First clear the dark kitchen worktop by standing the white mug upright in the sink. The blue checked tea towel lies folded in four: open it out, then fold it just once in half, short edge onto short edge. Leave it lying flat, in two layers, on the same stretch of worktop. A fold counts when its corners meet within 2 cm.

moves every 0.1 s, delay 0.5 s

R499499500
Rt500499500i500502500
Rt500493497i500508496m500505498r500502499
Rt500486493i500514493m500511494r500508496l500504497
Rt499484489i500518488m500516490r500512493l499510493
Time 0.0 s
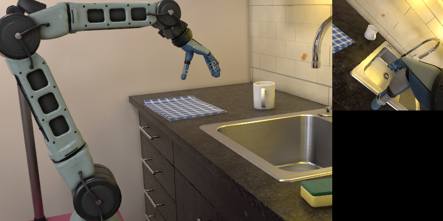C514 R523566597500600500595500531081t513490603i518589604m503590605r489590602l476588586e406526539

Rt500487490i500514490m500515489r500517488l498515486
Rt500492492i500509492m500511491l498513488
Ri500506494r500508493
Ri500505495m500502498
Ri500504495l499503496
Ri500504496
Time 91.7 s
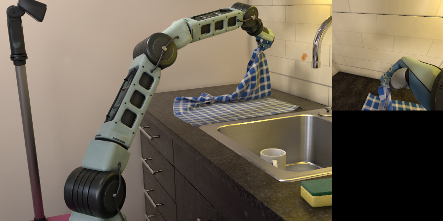C514 R592558713495579561598491519000t513532605i519539604m505543607r491535550l482534545e490549613

R517532471497509514500e511507501
R516532471497509514500
R516532471497508514500
R517531470497508514500
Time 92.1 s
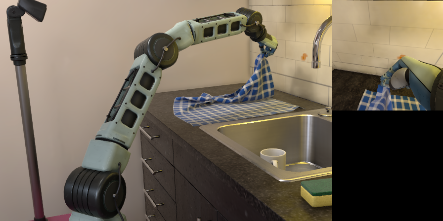C514 R597570706489579560599505511000t513532605i519539605m505543607r491535550l482534545e492549612

R516530471497508513500
R515529472498508512500
R514526473498507512500
R512523475498506511500
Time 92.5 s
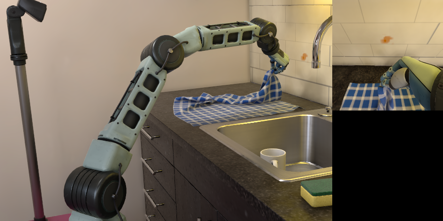C514 R604585693480578559596527497000t512532605i519539605m505543607r491535550l482534545e498552611

R509518481498505509500
R505509489498503505500
hold
R499498499
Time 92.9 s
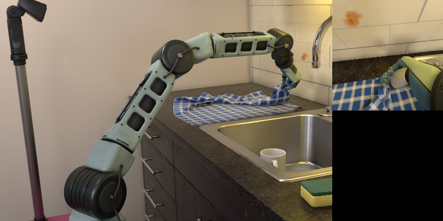C514 R611598681472576559588544485000t512532605i519539605m505543607r491535550l482534545e506557609

hold
hold
R505500502
R510501503m500493497
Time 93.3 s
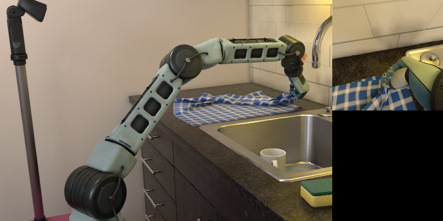C514 R614603676469574559583551479000t512532605i519539605m505543607r491535550l482534545e510559609

R508501502t501504498i500503501m500498498r500500502l500500501
Rt500496499i502510501m500507498r500500503
Rt500491499i501512500m499513498r500500503l501498503
R499499499t500489500i501514500m500514499r500500503l501498503
Ri500510500m500508500l500499503
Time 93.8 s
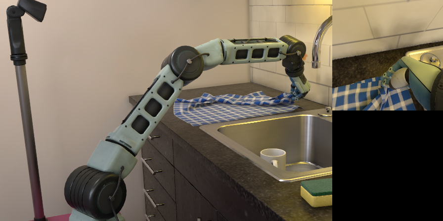C514 R616604676469575559583551479000t513532605i519539605m506543607r491535550l482534545e513562609

Rt500497500
Ri499502500r500500501
hold
Rr500499501
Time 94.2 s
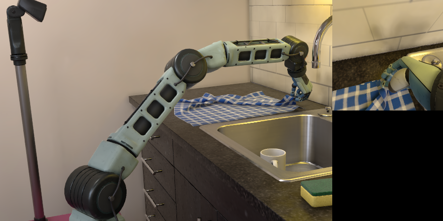C514 R617604677469575559583551479010t513527604i520548605m505552605r491535553l482533548e514563609

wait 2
R502485496t500492500i500509500m500508500
R502472495500501499500t500489500i500511500m500511500
R493470501499503497500
R481474511497505494500
R468481521496507491500
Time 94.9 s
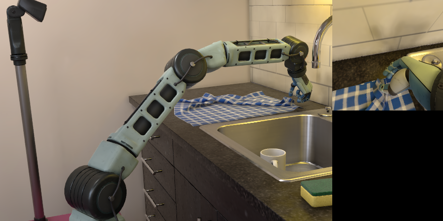C514 R617604676469575559583551479022t513522604i520556605m505557605r492534555l482533550e513563609

R459488528495509489500e444480525
R456491531494510488500
R454493533494510487500
R455495531494510487500
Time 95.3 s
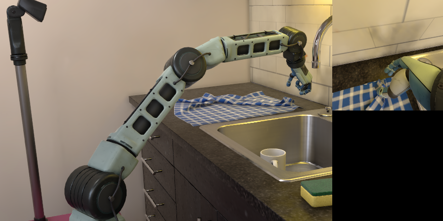C514 R614593678475577558585547475043t513512604i520567605m505567605r492534555l482533550e509559610

R454497532493509489500
R454500532493507493500
R455502531493505496500
R456504530493504498500
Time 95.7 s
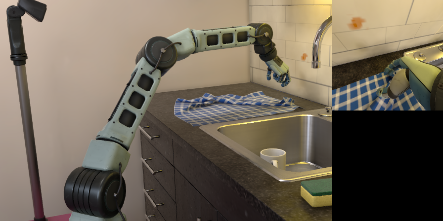C514 R597589690497584554587529460044t513511604i520567605m505568605r492534555l482533550e485552620

R456506530493504498500
R455507530493504498500
R455508530493504499500
R457508528493504499500
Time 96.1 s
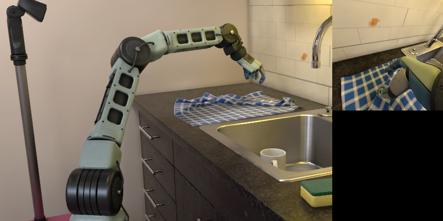C514 R578590704513589545584514448044t513511604i520567605m505568605r492534555l482533550e466555630

R456508529493504499500
R455508529493504499500
R460508526494504499500
R475504516
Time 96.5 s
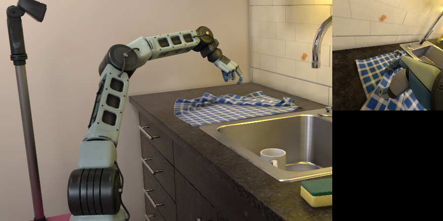C514 R558593717517592534581506442044t513511604i520567605m505568605r492534555l482533550e456562638

R492500504499500500500
hold
hold
hold
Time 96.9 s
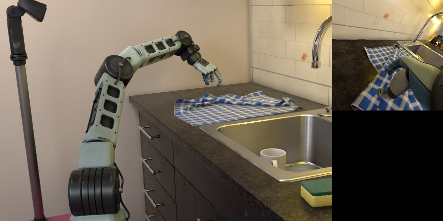C514 R540598729521595523578498437044t513511604i520567605m505568605r492534555l482533550e452573646

hold
R500498498
R500498497
hold
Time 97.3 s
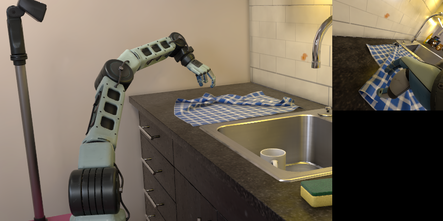C514 R538598730521595522577497437044t513511604i520567605m505568605r492534555l482533550e452574647

hold
R500498499
hold
R500502498499500501500t500506500i500495500m500495500
R500508498495500503500
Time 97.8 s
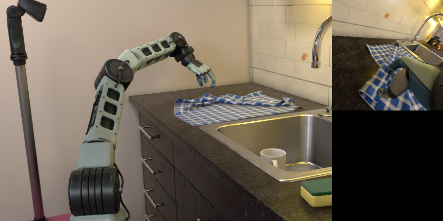C514 R538598730521595522578498437044t513511604i520567605m505568605r492534555l482533550e452574647

R501513499493500504500m500495500
R501515499492499505500t500504500m500499500
R500514499493499505500t500501500i500499500m500499500
R501513498495500504500t500503500i500498500m500498500
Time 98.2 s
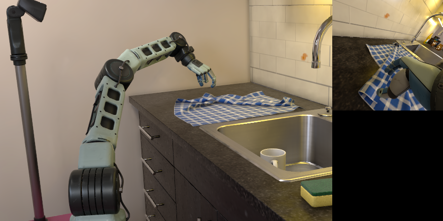C514 R538599730520595522578498437042t513512604i520566605m505567605r492534555l482533550e452574647

R500511498498500502500t500499500i500499500m500499500
R499510499
R499507499
hold
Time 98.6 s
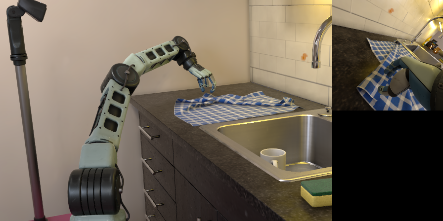C514 R538605730514598511578496438032t513518604i520562605m505562605r492534555l482533550e458580650

R499499499500500500500
hold
Rt499500500
hold
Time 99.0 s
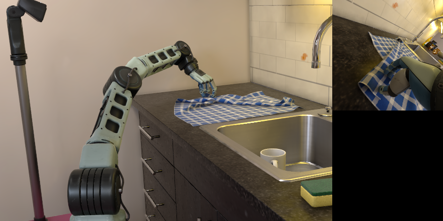C514 R539610729512599509578496438031t513517604i520561605m505561605r492534555l482533550e458581651

hold
R500498499
R499497499t500505500i500495500m500495500
R498497500
R497498501499500499500i500495500m500495500
R497499501t500504500i500495500m500495500
R496498501t500504500i500495500m500495500
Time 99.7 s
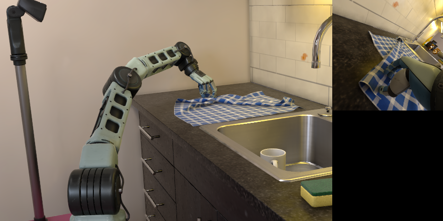C514 R539610729512599509578496438031t513517604i520561605m505561605r492534555l482533550e458581651

R496498500500500499500i500495500m500495500
R497498501t500504500i500495500m500495500
R497498501499500499500t500504500i500495500m500495500
R497499500t499504500i500495500m500495500
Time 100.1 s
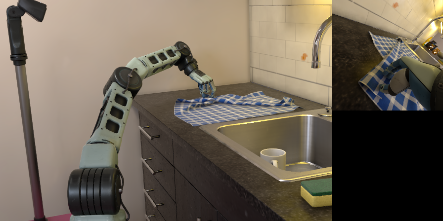C514 R538610730512599508578495438021t513522604i520556605m505556605r492534555l482533550e459582651

R496499501t499504500i500494500m500495500
R497498501500500499500t500504500i500494500m500495500
R497498501t500505500i500494499m500495500
Rt500505500i500494498m500495500
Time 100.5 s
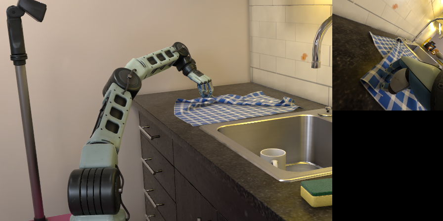C514 R537610731513599507578494438010t513527604i520549605m505549605r492534555l482533550e458583652

Rt500505500m500495500
R499498499t500506499
Rt500508499
Rt500507499i499500500m499496498
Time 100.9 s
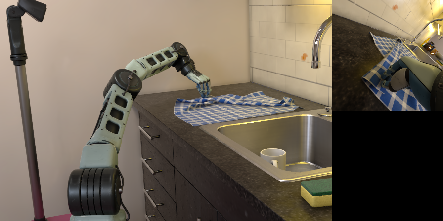C514 R536610732515599506578492438000t513531605i520543606m505543605r492534555l482533550e458584652

Rt501510496i498498499m499494496r500500499l501500499
Rt501514494i497495498m499492495r500500497l501500498
Rt501516494i497492497m499492495
Rr500500498l501500498
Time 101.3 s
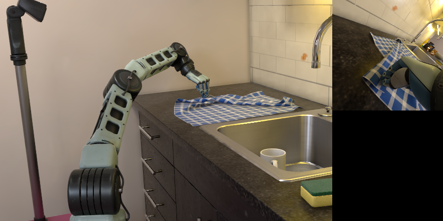C514 R535610732515599506578492438000t513533605i521540605m506540607r492534555l482533550e458584652

R499499499r500500498l501500498
Ri498493497r500500498
Rr500500498l500500498
Rr500500498l500500498
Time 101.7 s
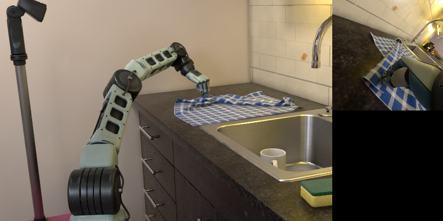C514 R535610732515599506578492438000t513535605i520541605m507540606r492534553l482533548e458584652

Rr500500498
Ri498495498
R500498498t500509497i499500500m499498498
R501498497t500494499i501512502m500511500r500500503l500500503
R502498497t500486499i501520501m500517500l500500505
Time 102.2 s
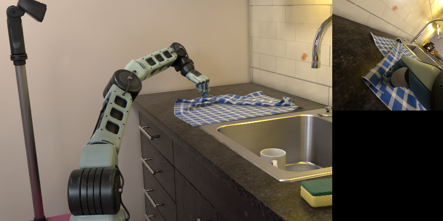C514 R535610732515599506578492438000t513535605i520539604m506539606r492534550l482533545e458584652

R502498497500500501500t500484500i500519501m499519500r500499503l500501504
R502498496501500501500t500486500i500514499m499514500r500500502l500500503
R501498496t500491500i499507499m499507500r500500502e497499500
R501498497t500494500l500500501e498501501
R502498497501500501500t500498500r500500501
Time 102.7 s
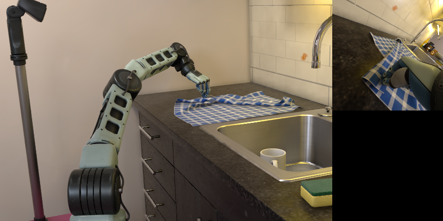C514 R536610732515599506578492438005t513531605i521548607m506549605r492533552l482532547e458584652

R502498496r500501501
R502498497
R502498497
R502498496501500501500
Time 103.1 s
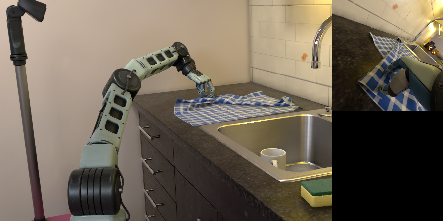C514 R537610731514599507578494438032t513517605i520562606m505562605r492533554l482533550e457583652

R501498497
hold
R499499499
R499500499
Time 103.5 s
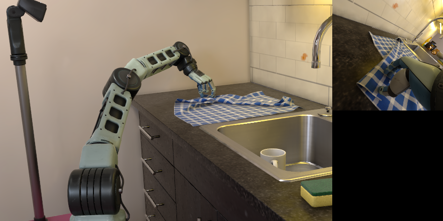C514 R538610730512599508578495438033t513516605i520562606m505562605r492534555l482533550e458582651

hold
hold
hold
hold
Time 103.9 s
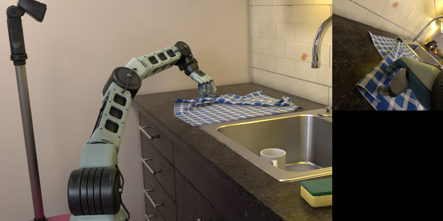C514 R538610730511599509579496438033t513516605i520562606m505562605r492534555l482533550e458581651

R499499499499500499500
R498500500498500498500t500505500i500495500m500495500
R497500500498500498500t500506500i500494500
R496500500499500498500i500494500m500495500
R497500501499500498500t499505500i500494500m500495500
R497500501t499505500i500494500m500495500
R498500501499500499500t499504500i500494500m500494500
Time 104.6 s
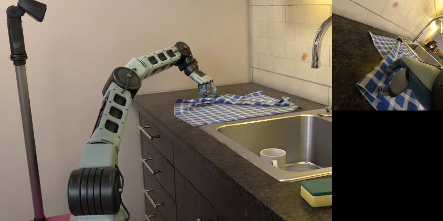C514 R538610730512599508579495438033t513516605i520562606m505562605r492534555l482533550e458582651

R497500501499500498500t499505500i500493500m500494500
R497500501t499505500i500493500m500494500
R497500501499500499500t499505500i500493500m500494500
R498500500499500499500t499505500i500493499m500494500
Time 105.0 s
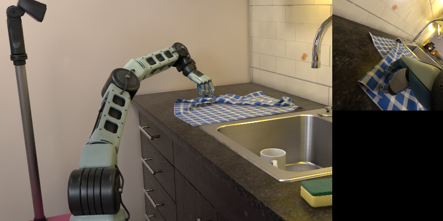C514 R537610730515599506578492438019t513523605i520554606m505555606r492534555l482533550e457583652

R498500500499500499500t499505500i500493498m500494500
R497500501499500499500t500506499m500494499
R497500501499500499500t500506500m500493499
Rt500507500
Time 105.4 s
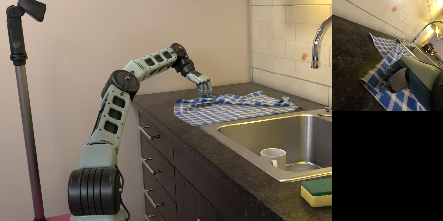C514 R536610731516599505578490439005t513529605i520546606m505548606r492534555l482533550e457585653

Rt500507499m500498499
Rt500507498i499497499m499496498
Rt501512496i498495498m499493497r500500499l500500499
Rt501516495i496492497m498491496r500500497l501500498
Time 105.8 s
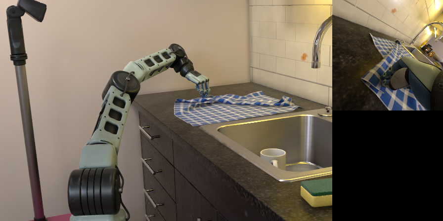C514 R535610732518598503578488439000t513533605i521540605m506542606r492534555l482533550e457586653

hold
Rt501515494r500500498l501500498
R499500499r500500498l500500498
Rr500500498l500500498
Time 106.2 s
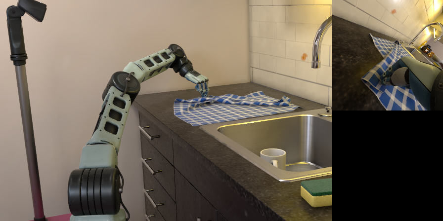C514 R535610732518598503578487439000t513536605i521540605m506541606r492534555l482533550e457586653

Rr500500498l500500498
Rt502513495r500500498l500500498
Rr500500498
Rr499501498l500501498
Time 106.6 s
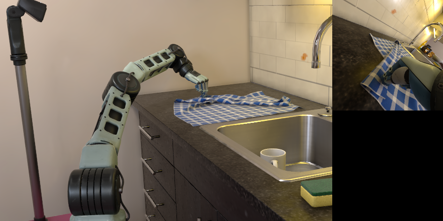C514 R535610732518598503578487439000t512538605i520540605m502537605r492534552l483533548e457586653

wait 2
Rr500501499l500501499
hold
Rr500501499
Rr500501499
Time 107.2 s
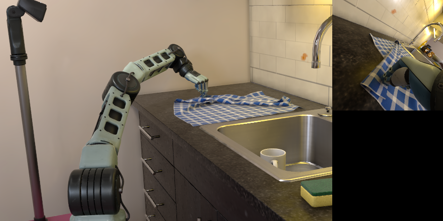C514 R535610732518598503578487439000t512538605i520540605m502537605r491535548l482535543e457586653

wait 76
R499493498500493502500i498493497
R498487498500485504500t502507497i500499499m502500498r500499501l500500501
R497486497500482503500t501495500i501507501m503509500r500499503l500499502
R497492497499482502500t501488500i500513501m502514501r500498507l501498506
R497495498498482501500t500488500i500512501m501512501r500499505l500499504
R498497498498482501500i500510500m500509500
R498497498499481501500i500505500r500500502l500500501
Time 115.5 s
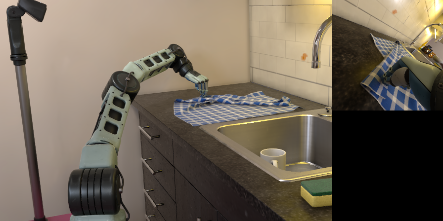C514 R535609732516599504583489445000t512538605i520539605m503537605r492536547l482535543e453581651

R499497497499482500500t500498500m500502500l500500501
R498498497499482500500r500500502l500500501
R498498498499482500500i500500499l500500501
R498498498498481500500r500500501l501500501
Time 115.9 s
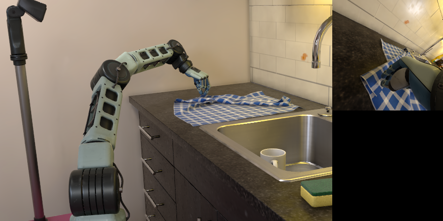C514 R534606732512599505594491467007t513529605i520549606m505550606r492534552l482533548e448573647

R498499498498481500500e499483486
R498498497499482500500
R498498497499482501500
R498499498499482501500
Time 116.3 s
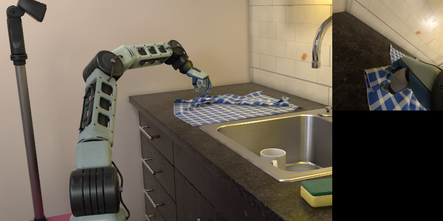C514 R533606731509599506600491498016t513525604i520554606m505554605r492534555l481533549e444562639

R498499498499482500500
R497499498498482500500
R499499498498482501500
R498499498499481501500
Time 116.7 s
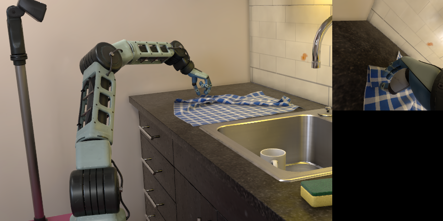C514 R532606731507600505596492527016t513525604i520554605m505554605r492534555l482533550e445554632

R498499498499482500500
R498501498499485500500
R498505498499490501500
R499508498500495501500
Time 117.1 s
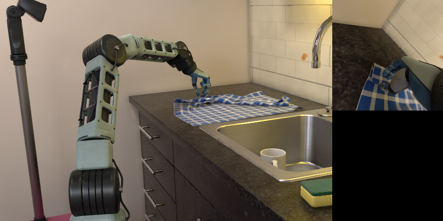C514 R531607730505600504585494553016t513525604i520554605m505554605r492534555l482533550e451548625

R499510499500498500500
R500506499
R500501499
hold
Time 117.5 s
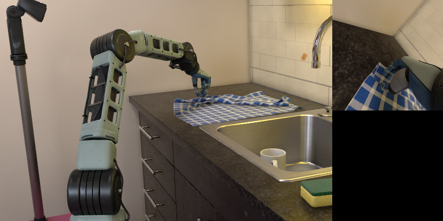C514 R531608730504600503569495572016t513525604i520554605m505554605r492534555l482533550e458545620

hold
R500500500t500497500i500503500m500503500
R501500501t500495500i500505500m501506500
R502500501t500493500
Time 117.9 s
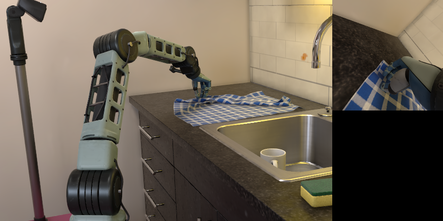C514 R531611730503600503567496574016t513525604i520554605m505554605r492534555l482533550e459545620

R502500501t500493500i500504500m500504500
R502500502t500492500i500504500m500503500
R501500502t499491500i500504500m500504500
R501500501t499491500i500504500m500504500
R501500501t500491500i500504500m500505500
R501501501500500501500t500491500i500504500m500504500
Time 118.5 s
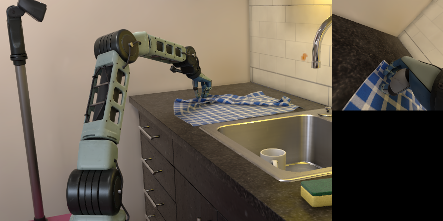C514 R531611730503600503567496574025t513521604i520558605m506559605r492534555l482533550e460545621

R501501502t500492500i500505500m500505500
R501500502t500492500i500505500m500504500
R501500501t500492500i500505500m500505500
R501500501t501492500i500504500m500504500
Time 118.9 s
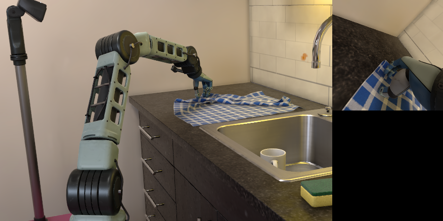C514 R532611731503600503567496574038t512513604i520563605m506563605r492534555l482533550e461546622

R501500501t501492499i500505500m500505500
R501500501499500500500m500504500
R501500501t501493499i500505500m500506500
R501500502t501495500
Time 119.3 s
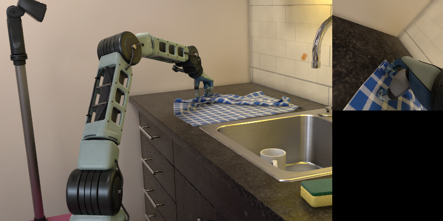C514 R533611733502600503567497574050t512506604i520569605m506568605r492534555l482533550e462547623

R501500502t500500501i499506500m499507500
R501500501i499506500m499507500
R502500501i500507500m499509500
R502500502t500500501i500506500m500508500
